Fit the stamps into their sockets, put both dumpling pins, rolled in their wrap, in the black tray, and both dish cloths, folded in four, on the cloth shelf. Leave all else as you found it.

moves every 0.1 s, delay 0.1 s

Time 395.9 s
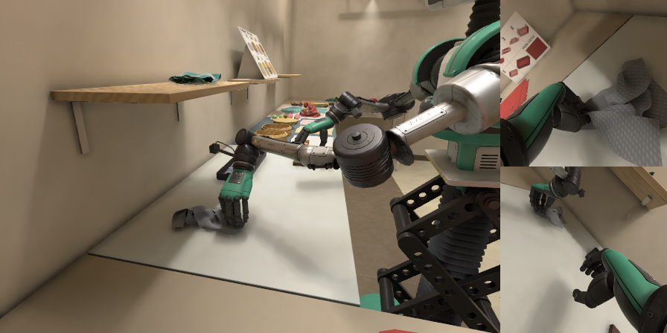C519 R553570487482598498402482488040t515519624i521574625m504574625r488575622l473577609e650537547 L487595414500600500535500594000t514463625i520450625m504452626r488453621l472451610e554538376

L511481501499508501500
L514478502499510500500
L516476504499511500500i500513495
L517476505498511501500
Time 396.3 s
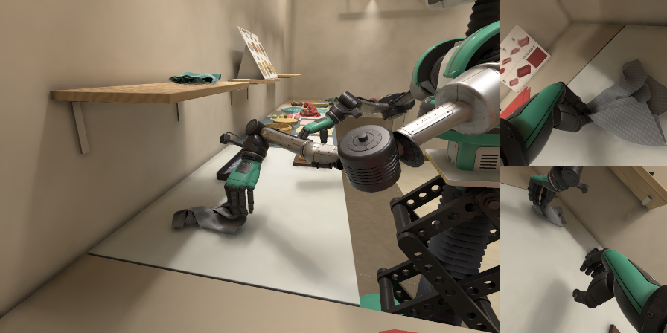C519 R553570487482598498402482488040t515519624i521574625m504574625r488575622l473577609e650537547 L492587415499600499546502589000t514463625i519450625m503452626r488453621l472451610e554538369

L517476505498511501500
L516476504498512501500e498490485
L516476504499513501500e496485484
L516476503499513500500e496482484
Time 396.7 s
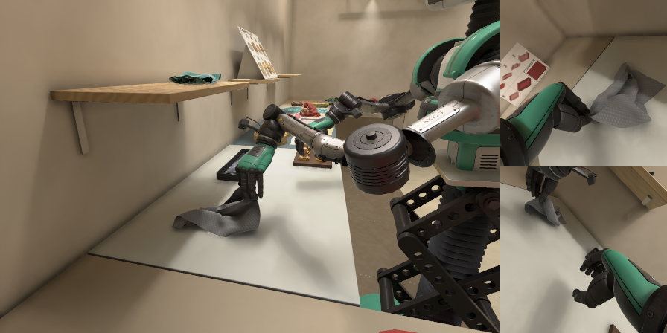C519 R553570487483598498402482488040t515519624i521574625m504574625r488575622l473577609e650537547 L499576417496600496561505579000t514463625i519450625m503452626r488453621l472451610e554535362

L516476503499513500500e497483486
L515477504498514501500e498484487
L515476504498514501500e498485489
L514474505499513501500e498486490
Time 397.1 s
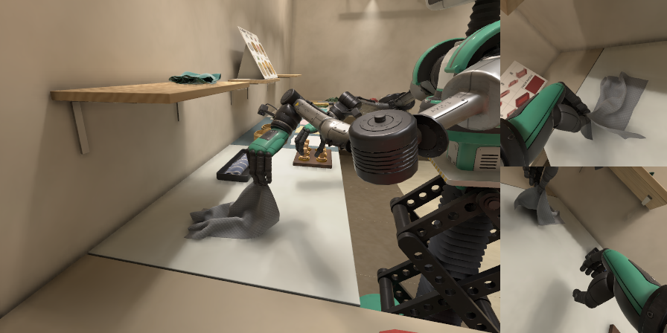C519 R553570487482598498402482488040t515519624i521574625m504574625r488575622l473577609e650537547 L506566418494600495576508565000t514463625i519450625m503452626r488453621l472451610e553528356

L513474506499512501500e498487493
L512475507499512501500e498488495
L511474507499512501500
L510472506499512501500
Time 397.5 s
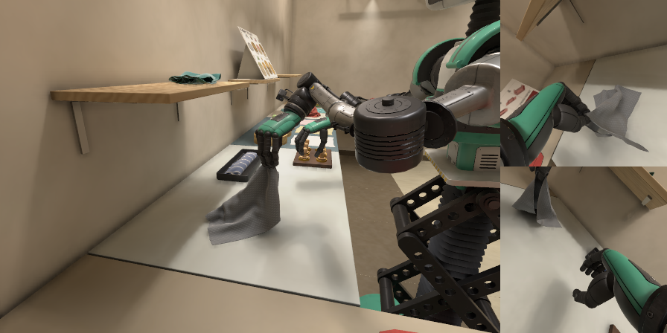C519 R553570487482598498402482488040t515519624i521574625m504574625r488575622l473577609e650537547 L511555421491599495586511549000t514463625i519450625m503452626r488453621l472451610e552522353

L509471505500512501500e499485494
L509471504500512501500e499480492
L510471505500511501500e498477494
L510471506500511501500e498476495
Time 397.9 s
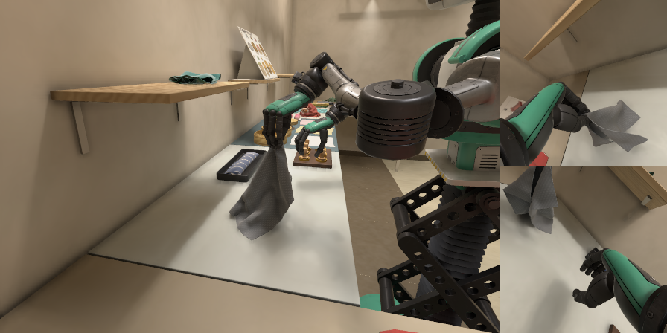C519 R553570487482598498402482488040t515519624i521574625m504574625r488575622l473577609e650537547 L515543423488599496594513532000t514463625i519450625m503452626r488453621l472451610e551515350

L509472506499512501500e499480496
L508472506499512501500e500485497
L507472506500511501500
L506472505500511501500
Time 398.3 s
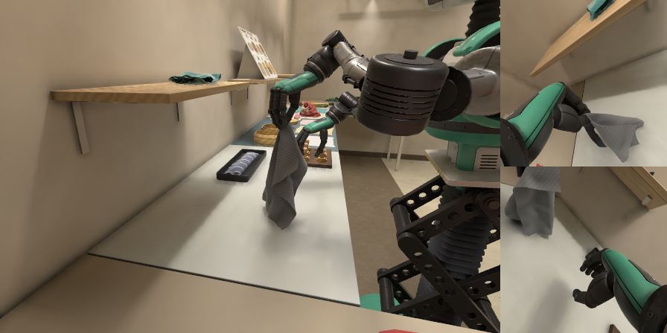C519 R553570487482598498402482488040t515519624i521574625m504574625r488575622l473577609e650537547 L519530426485599497598515515000t514463625i519450625m503452626r488453621l472451610e551507348

L506472504500511501500
L504471504500511501500
L503472504500511500500
L502473504501510500500
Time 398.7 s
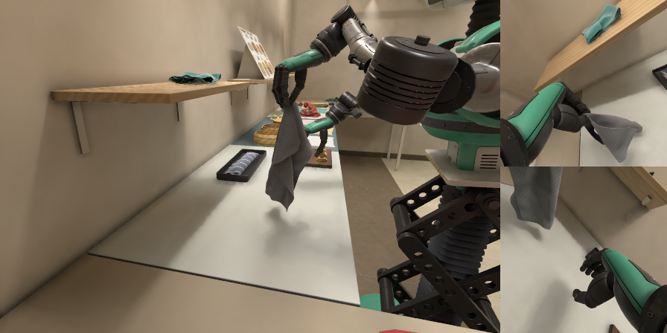C519 R553570487482598498402482488040t515519624i521574625m504574625r488575622l473577609e650537547 L522518428483599500599517499000t513463625i519451625m503452626r488453621l472451610e551503347

L502477504501508501500
L501482503500507501500
L501488502500505500500
L501492501500503500500
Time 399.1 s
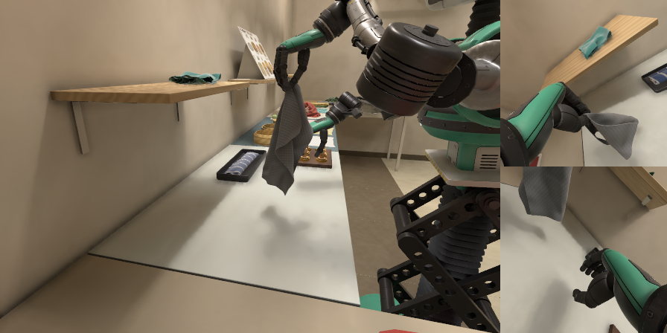C519 R553570487482598498402482488040t515519624i521574625m504574625r488575622l473577609e650537547 L522508430483598502597517486000t513463625i519451625m503452626r488453621l472451610e551500347

hold
hold
hold
hold
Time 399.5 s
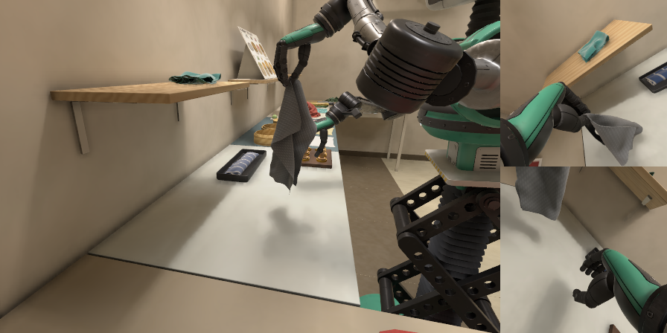C519 R553570487482598498402482488040t515519624i521574625m504574625r488575622l473577609e650537547 L523506430483598503597517483000t513463625i519451625m503452626r488453621l472451610e551499347

hold
hold
hold
L500499500
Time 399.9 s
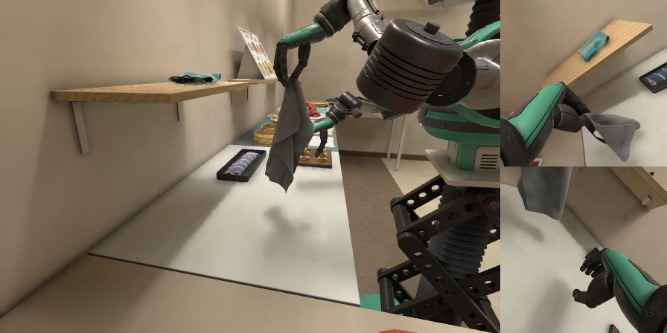C519 R553570487482598498402482488040t515519624i521574625m504574625r488575622l473577609e650537547 L523506430483598503597517483000t513463625i519451625m503452626r488453621l472451610e551499347

hold
hold
hold
hold
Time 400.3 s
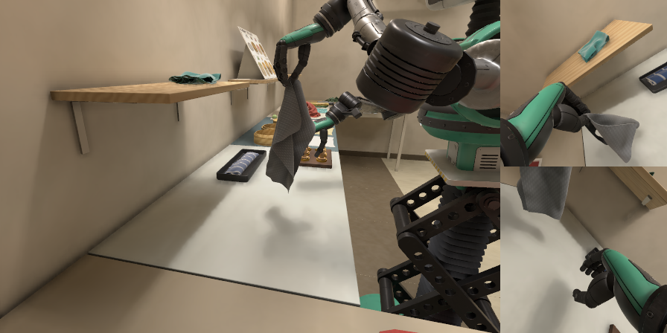C519 R553570487482598498402482488040t515519624i521574625m504574625r488575622l473577609e650537547 L522506430483598503597517483000t513463625i519451625m503452626r488453621l472451610e551499347

hold
hold
hold
hold
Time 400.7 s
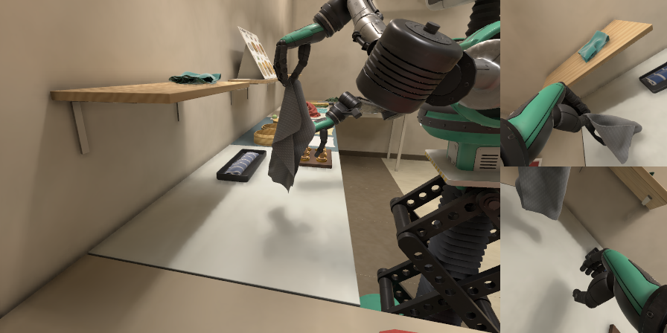C519 R553570487482598498402482488040t515519624i521574625m504574625r488575622l473577609e650537547 L522506430483598503597517483000t513463625i519451625m503452626r488453621l472451610e551499347

hold
hold
hold
hold
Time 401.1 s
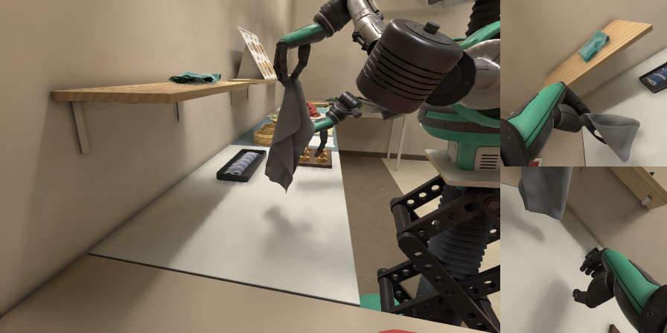C519 R553570487482598498402482488040t515519624i521574625m504574625r488575622l473577609e650537547 L522506430483598503597517483000t513463625i519451625m503452626r488453621l472451610e551499347

hold
hold
hold
hold
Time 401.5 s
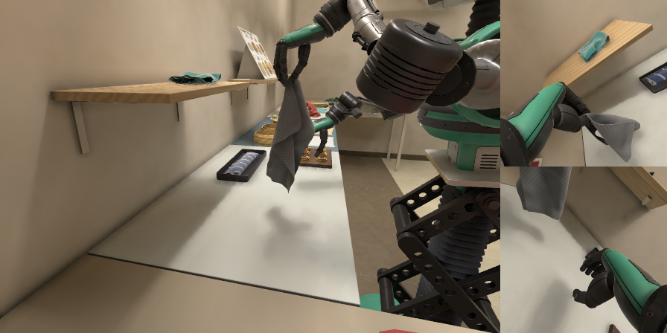C519 R553570487482598498402482488040t515519624i521574625m504574625r488575622l473577609e650537547 L522506430483598503597517483000t513463625i519451625m503452626r488453621l472451610e551499347

hold
hold
hold
hold
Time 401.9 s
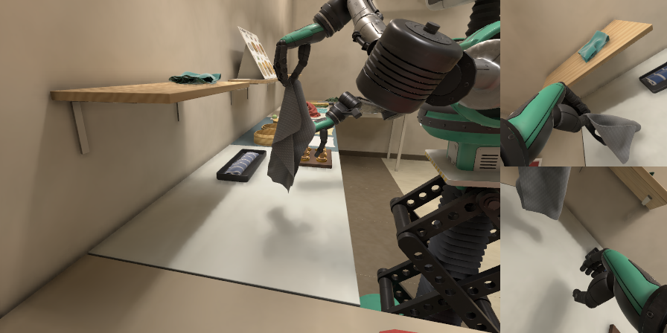C519 R553570487482598498402482488040t515519624i521574625m504574625r488575622l473577609e650537547 L522506430483598503597517483000t513463625i519451625m503452626r488453621l472451610e551499347

hold
hold
hold
hold
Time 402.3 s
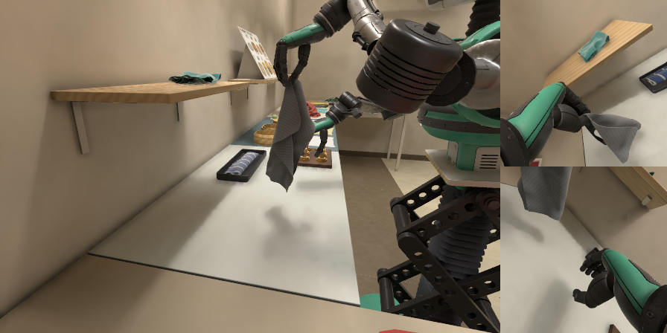C519 R553570487482598498402482488040t515519624i521574625m504574625r488575622l473577609e650537547 L522506430483598503597517483000t513463625i519451625m503452626r488453621l472451610e551499347

hold
hold
hold
hold
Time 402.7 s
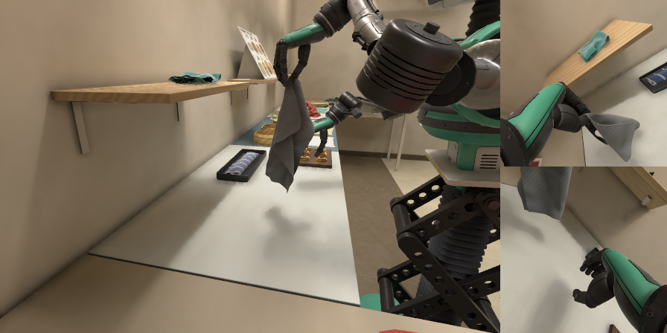C519 R553570487482598498402482488040t515519624i521574625m504574625r488575622l473577609e650537547 L522506430483598503597517483000t513463625i519451625m503452626r488453621l472451610e551499347

hold
hold
hold
hold
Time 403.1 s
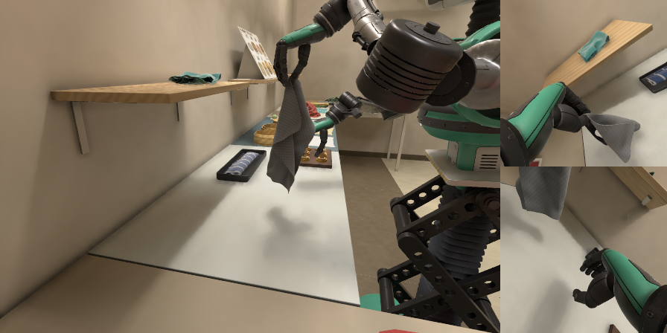C519 R553570487482598498402482488040t515519624i521574625m504574625r488575622l473577609e650537547 L522506430483598503597517483000t513463625i519451625m503452626r488453621l472451610e551499347

hold
hold
hold
hold
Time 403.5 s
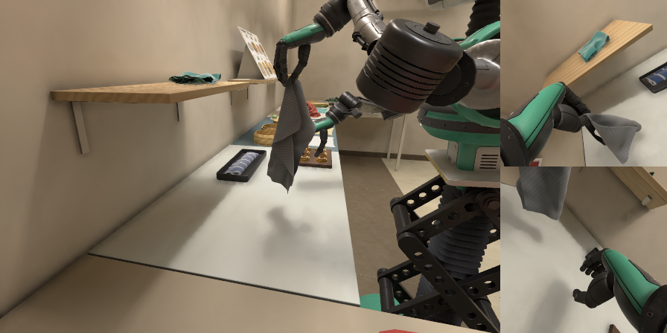C519 R553570487482598498402482488040t515519624i521574625m504574625r488575622l473577609e650537547 L522506430483598503597517483000t513463625i519451625m503452626r488453621l472451610e551499347

R499497499499500500500t500498500i500502500m500503500r500503500l500503500
R498494498497499499500
R496489498495498498500r500502500
R494484497492497497500
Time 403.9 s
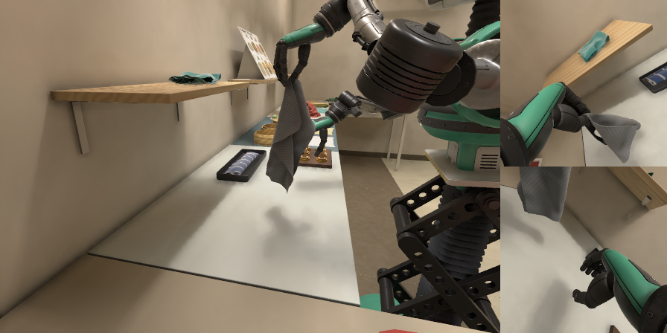C519 R552569487483598496402483488043t515518624i521576625m504576625r488577622l472579609e649537547 L522506430483598503597517483000t513463625i519451625m503452626r488453621l472451610e551499347

R492479494489496496500
R490475492487495496500
R489473492486495495500
R489472492486495495500
